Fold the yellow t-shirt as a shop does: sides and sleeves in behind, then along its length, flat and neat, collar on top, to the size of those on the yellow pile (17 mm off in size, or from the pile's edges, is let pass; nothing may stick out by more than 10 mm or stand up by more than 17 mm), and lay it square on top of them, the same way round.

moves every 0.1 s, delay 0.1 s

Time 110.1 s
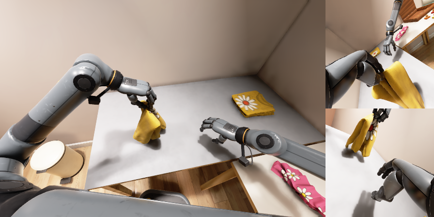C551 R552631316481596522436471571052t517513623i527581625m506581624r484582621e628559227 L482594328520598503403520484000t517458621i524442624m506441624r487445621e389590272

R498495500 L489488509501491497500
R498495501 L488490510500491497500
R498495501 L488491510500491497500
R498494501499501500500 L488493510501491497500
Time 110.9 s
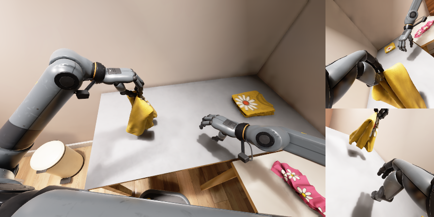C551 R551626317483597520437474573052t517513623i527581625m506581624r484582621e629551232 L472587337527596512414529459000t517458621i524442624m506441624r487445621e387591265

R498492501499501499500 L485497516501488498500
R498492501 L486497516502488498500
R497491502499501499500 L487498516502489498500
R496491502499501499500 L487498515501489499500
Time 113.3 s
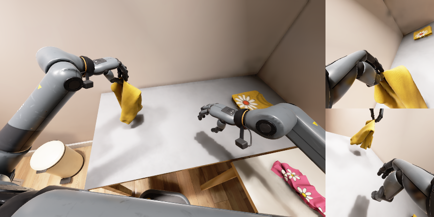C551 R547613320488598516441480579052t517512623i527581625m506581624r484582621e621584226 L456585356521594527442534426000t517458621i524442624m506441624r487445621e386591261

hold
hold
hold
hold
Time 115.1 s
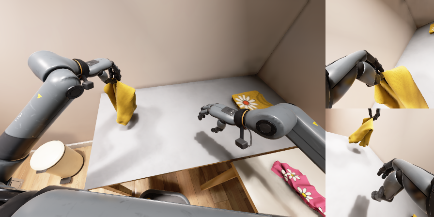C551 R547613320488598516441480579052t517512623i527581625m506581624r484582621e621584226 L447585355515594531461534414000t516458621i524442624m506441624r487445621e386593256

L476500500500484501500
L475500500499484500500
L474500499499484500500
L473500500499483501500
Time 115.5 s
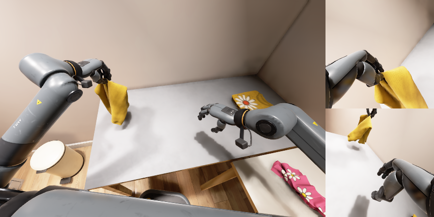C551 R547613320488598516441480579052t517512623i527581625m506581624r484582621e621584226 L437585355507594533482533407000t516458621i524442624m506441624r487445621e386594253

L473500500499483501500
L473500500499483500500
L474500500499484500500
L475500500499484501500
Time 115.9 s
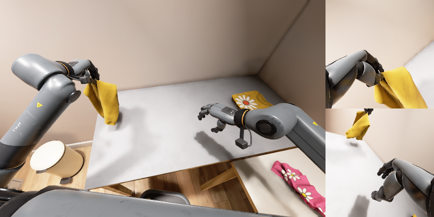C551 R547613320488598516441480579052t517512623i527581625m506581624r484582621e621584226 L424585355499595532506532405000t516458621i524442624m506441624r487445621e386594251

L475500500499484501500
L476499500499484500500
L477499501500484500500
L476500501500484500500
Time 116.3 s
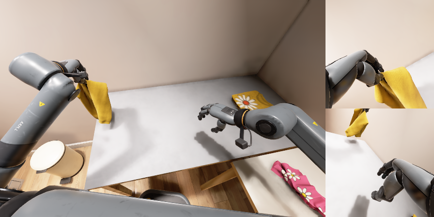C551 R547613320488598516441480579052t517512623i527581625m506581624r484582621e621584226 L413585355491595530528531409000t516458621i524442624m506441624r487445621e386594251

L476501500499484500500
L476500500499484500500
L475500501499483500500
L475500501499483500500
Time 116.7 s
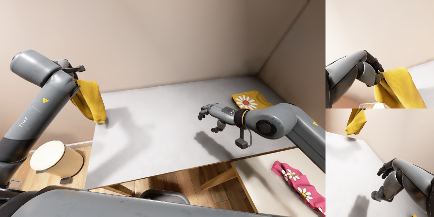C551 R547613320488598516441480579052t517512623i527581625m506581624r484582621e621584226 L403585355485595526549530418000t516458621i524443624m506441624r487445621e386594254

L476501500500484500500
L477501500500484500500
L478501500499485500500
L479500501499485500500
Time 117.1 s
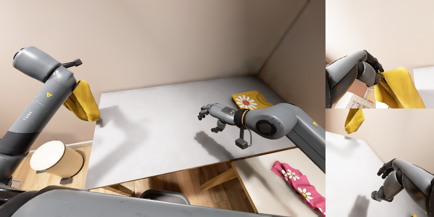C551 R547613320488598516441480579052t517512623i527581625m506581624r484582621e621584226 L392586355480595522568530433000t516458621i524443624m506441624r487445621e386593257

L481501501500486501500
L483501500500486501500
L484502500500487500500
L485502500500488500500
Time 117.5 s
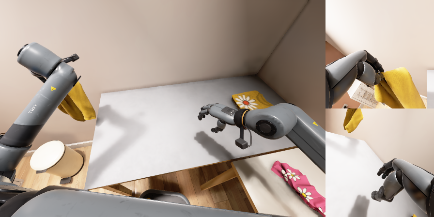C551 R547613320488598516441480579052t517512623i527581625m506581624r484582621e621584226 L383586355475596516580530448000t516458621i524443624m506441624r487445621e386592261

L486504500500488500500
L487506500500488500500e500497507
L487509500500488500500
L488510499500489500500
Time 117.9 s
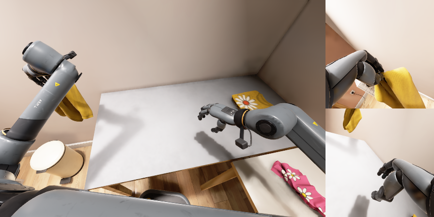C551 R547613320488598516441480579052t517512623i527581625m506581624r484582621e621584226 L377588355473596512588529464000t516458621i524443623m506441624r487445621e387591264

L491511500499490500500
L493513500499492500500
L496513500500494500500
L498515500500495500500
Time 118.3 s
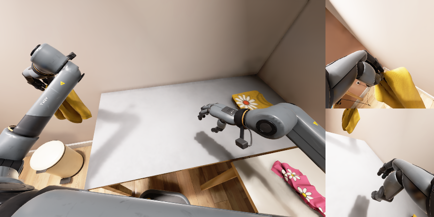C551 R547612320488598516441480579052t517512623i527581625m506581624r484582621e621584226 L373593354472596507593529477000t516458621i524443623m506441624r487445621e388592266

L499516500500496500500
L500519500500497500500
L500522500500498500500
L500523500500498500500
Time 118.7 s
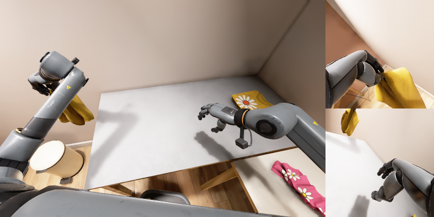C551 R547612320488598516441480579052t517512623i527581625m506581624r484582621e621584226 L372600354471596505594529483000t516458621i524443623m506441624r487445621e390594266

L500524500500497500500e503505495
L500526500e503505495
L500524500500498500500e503506495
R500500500 L500515500
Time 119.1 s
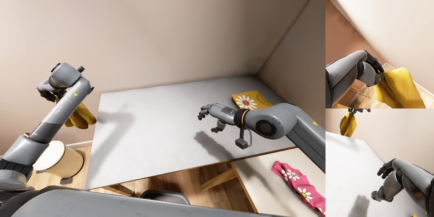C551 R547613320488598516441480579052t517512623i527581625m506581624r484582621e621584226 L372611354471596504595529486000t516458621i524443623m506441624r487445621e391597264

hold
L501500500
hold
L500501499
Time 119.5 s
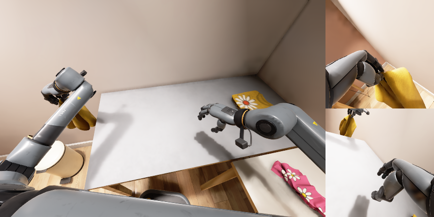C551 R547613320488598516441480579052t517512623i527581625m506581624r484582621e621584226 L372615354471596504595529487000t516458621i524443623m506441624r487445621e392598264

L500510500
L500520500500499500500
L500524500
L500522500
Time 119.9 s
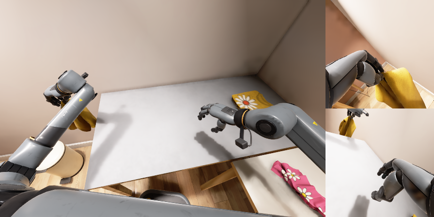C551 R547613320488598516441480579052t517512623i527581625m506581624r484582621e621584227 L372619354471596503595529488000t516458621i524443623m506441624r487445621e393600263

L500520500
L501519500
L503518500
L504518501e502502499
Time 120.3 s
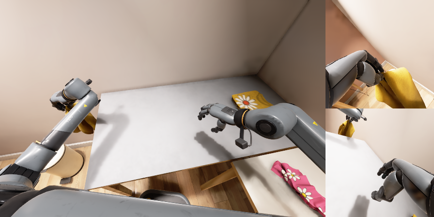C551 R547613320488598516441480579052t517512623i527581625m506581624r484582621e621584226 L372629355471596503595529488000t516458621i524443623m506441624r487445621e395602262

L505517501
L505516500
L506516501
L505514501i500506498
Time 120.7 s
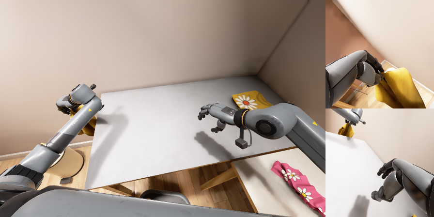C551 R547613320488598516441480579052t517512623i527581625m506581624r484582621e621584226 L374636355471596503595529488000t516458621i524443623m506441624r487445621e396604261

L504508501
L502503500
hold
hold
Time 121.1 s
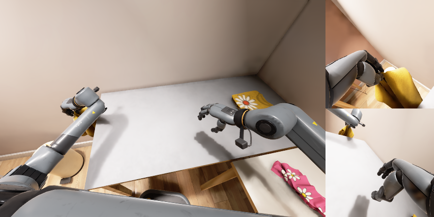C551 R547613320488598516441480579052t517512623i527581625m506581624r484582621e621584226 L376640355471596503595529488000t516458621i524443623m506441624r487445621e398605262

hold
hold
hold
hold
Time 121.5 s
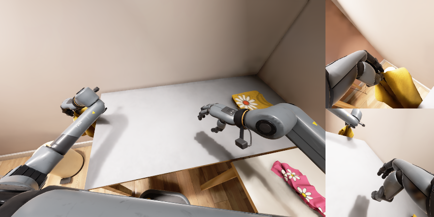C551 R547613320488598516441480579052t517512623i527581625m506581624r484582621e621584226 L376640355471596504595529488000t516458621i524443623m506441624r487445621e398605262

hold
hold
hold
hold
hold
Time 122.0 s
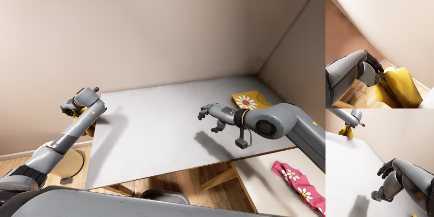C551 R547613320488598516441480579052t517512623i527581625m506581624r484582621e621584226 L376640355471596504595529488000t516458621i524443623m506441624r487445621e398605262

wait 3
L505503501500499500500
L510507502500498500500
L513509503500497501500
L514508503500497500500
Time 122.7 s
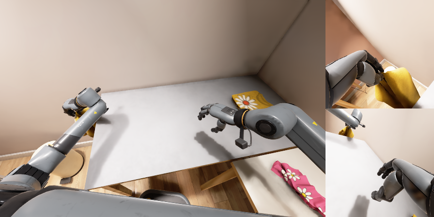C551 R547613320488598516441480579052t517512623i527581625m506581624r484582621e621584227 L378642356471596503595529489000t516458621i524443623m506441624r487445621e399606263

L514507502500498500500
L514505502500498500500
L514504502500497500500
L515504503500497500500
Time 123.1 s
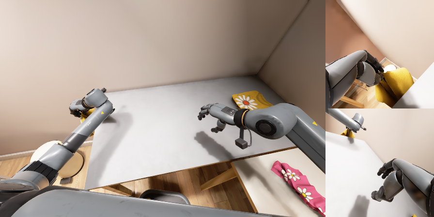C551 R547613320488598516441480579052t517512623i527581625m506581624r484582621e621584226 L384645357471596502595530493000t516458621i524443623m506441624r487445621e403608266

L516503503500497500500
L516502503500497500500
L516502503500497500500e508501509
L516502503500497500500
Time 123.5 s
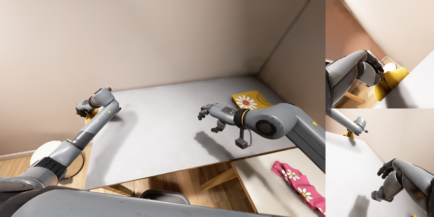C551 R547613320488598516441480579052t517512623i527581625m506581624r484582621e621584226 L390646358470596501595530497000t516458621i524443623m506441624r487445621e408610269

L516501503500497500500
L515501503500497500500
L515501503500497500500
L515501503500497499500
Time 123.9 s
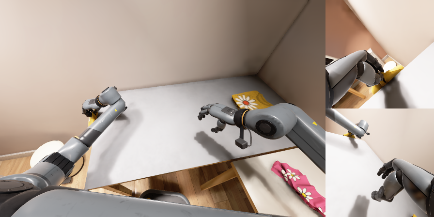C551 R547613320488598516441480579052t517512623i527581625m506581624r484582621e621584226 L397647359470595500595530502000t516458621i524443623m506441624r487445621e412610273

L515501503500497499500
L515501503500497500500
L515501503
L515500503500497500500
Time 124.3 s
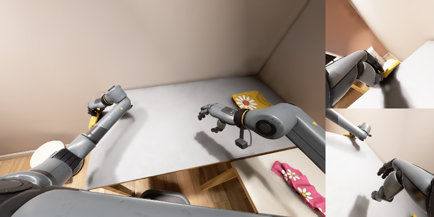C551 R547613320488598516441480579052t517512623i527581625m506581624r484582621e621584226 L404648361471596498595529506000t516458621i524443624m506441624r487445621e417611277

L514500503500497500500
L514500503500497500500e519504506
L514501503500497500500e524506505
L515501502500497500500e525506504
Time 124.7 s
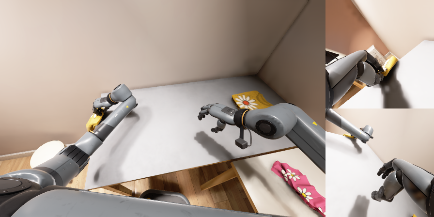C551 R547613320488598516441480579052t517512623i527581625m506581624r484582621e621584226 L410648362471596497595529510000t516458621i524443624m506441624r487445621e423612280

L514500503500497500500e524504505
L513500502500497500500e522502505
L508500501e513501503
hold
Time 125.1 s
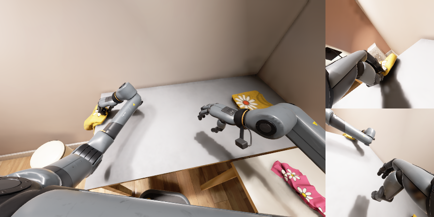C551 R547613320488598516441480579052t517512623i527581625m506581624r484582621e621584226 L415648363471596496595529514000t516458621i524443624m506441624r487445621e433614282

L500500500
hold
hold
hold
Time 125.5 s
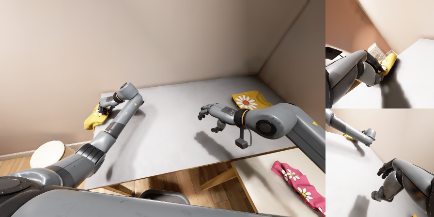C551 R547613320488598516441480579052t517512623i527581625m506581624r484582621e621584226 L416648363471596496594529515000t516458621i524443624m506441624r487445621e434614282

hold
hold
hold
hold
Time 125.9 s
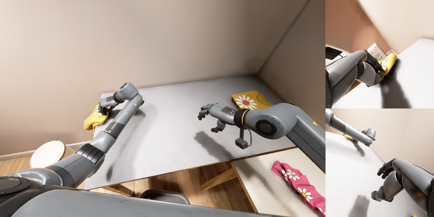C551 R547613320488598516441480579052t517512623i527581625m506581624r484582621e621584226 L416648363471596496594530515000t516458621i524443624m506441624r487445621e434614282

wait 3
L507500501
L513501502
L517501503e516500504
L517501502e518500503
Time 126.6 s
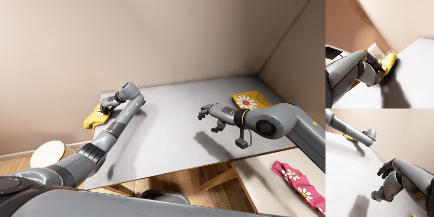C551 R547613320488598516441480579052t517512623i527581625m506581624r484582621e622584226 L419648364471596496594529515000t516458621i524443624m506441624r487445621e436614283

L517501502e516500503
L516501502e514499504
L516501502e514499504
L515501502e514498504
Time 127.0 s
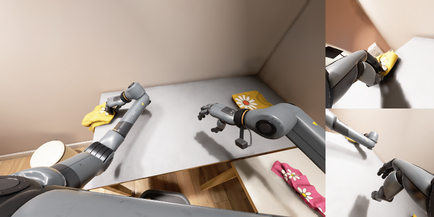C551 R547613320488598516441480579052t517512623i527581625m506581624r484582621e621584226 L426649365471596496594529515000t516458621i524443624m506441624r487445621e442613284

L516501502e513498504
L517500502e513497504
L516500502e513497504
L516500502e513497504
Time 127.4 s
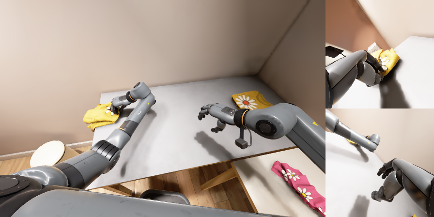C551 R547613320488598516441480579052t517512623i527581625m506581624r484582621e621584226 L433649366471596496594530515000t516458621i524443624m506441624r487445621e448613285

L516500502e512497504
L516501502e512496503
L516500502e512496503
L517500502
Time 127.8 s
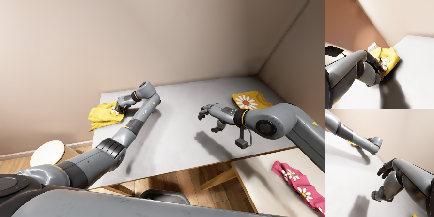C551 R547613320488598516441480579052t517512623i527581625m506581624r484582621e621584226 L440650367471596496594530515000t516458621i524443624m506441624r487445621e453611287

L516500501500501500500
L517500502
L516500502
L516501501500501499500
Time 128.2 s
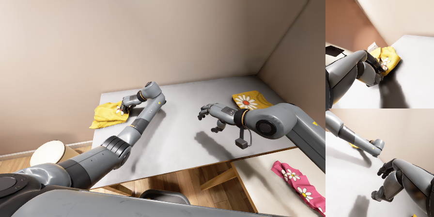C551 R547613320488598516441480579052t517512623i527581625m506581624r484582621e621584226 L447649368471595496594530514000t516458621i524443624m506441624r487445621e458609288

L517501501
L517500502500501500500
L516500502
L515499502500501500500
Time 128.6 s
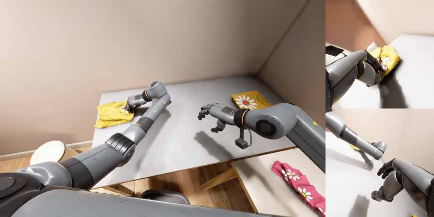C551 R547613320488598516441480579052t517512623i527581625m506581624r484582621e621584226 L454650369471596497595529513000t516458621i524443624m506441624r487445621e462607290

L510500501
hold
hold
L499499500
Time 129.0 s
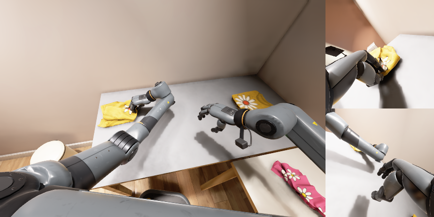C551 R547613320488598516441480579052t517512623i527581625m506581624r484582621e621584226 L458650369471596497595529512000t516458621i524443624m506441624r487445621e465605291

hold
L502500497500502497500
L505500493500505493500
L508500491501507491500e490515485
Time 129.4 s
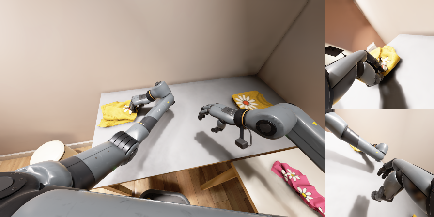C551 R547613320488598516441480579052t517512623i527581625m506581624r484582621e621584226 L459650369472596497595528511000t516458621i524443624m506441624r487445621e464606290

L509500491501507492500e488514486
L510501491500507493500e490511488
L511501491499507493500e491509489
L513500491499507494500e493508489
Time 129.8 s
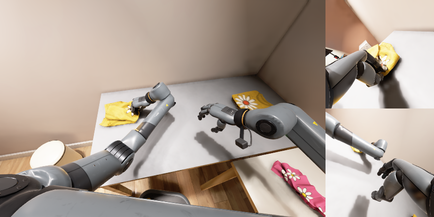C551 R547612320488598516441480579052t517512623i527581625m506581624r484582621e621584227 L463650365484599500599516501000t516458621i524443624m506441624r487445621e460612284

L515500490500507494500e494507490
L517501489500508495500e495507490
L518501489499508495500e496506490
L520501489499508495500e498505492
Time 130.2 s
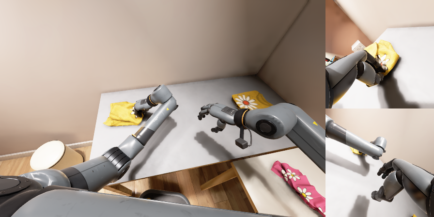C551 R547612320488598516441480579052t517512623i527581625m506581624r484582621e621584227 L470650361493600501599507490000t516458621i524443624m506441624r487445621e457615279

L521500490499508496500e498503494
L521500492499507497500e499501497
L520501493499507498500e500500499
L520501495499506498500e502500500
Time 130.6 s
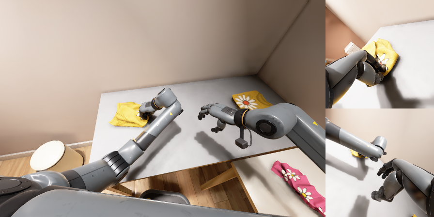C551 R547613320488598516441480579052t517512623i527581625m506581624r484582621e621584227 L479651357499600501598501478000t516459621i524443624m506441624r487445621e457617276

L520500496500506499500e501499502
L520500497500506500500e500497505
L519501498500505500500e502497505
L518501499500504499500e503497506
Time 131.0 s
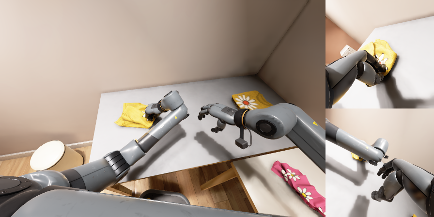C551 R547613320488598516441480579052t517512623i527581625m506581624r484582621e621584226 L488651355500600500595500469000t516459621i524443624m506441624r487445621e457616277

L519501500500504499500e502495508
L519500501500504500500e504494509
L518500501500504500500m500504499e505494508
L512500501e503496506
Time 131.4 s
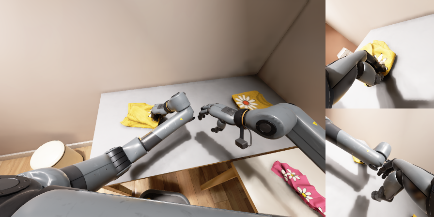C551 R547613320488598516441480579052t517512623i527581625m506581624r484582621e621584226 L496651355500600500593500463000t516459621i524443624m506441624r487445621e458614280

L505500500500501500500
Lt502491497r500501500
hold
hold
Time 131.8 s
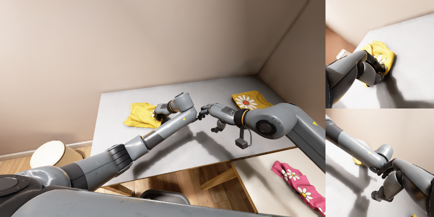C551 R547613320488598516441480579052t517512623i527581625m506581624r484582621e621584226 L499651355500600500592500461000t516459621i524443624m506442624r487446621e459613282

hold
Lt502492497
Lt501498499i500502499m500501499r500497501
Lt501506502i500497501m500498500r499493500
L500499500500501500500t500509502i500495501m500496500r499492500
L500499501t500513502i501492501m500493500r499491500
Lt500507501i500497501m500497501r500497500
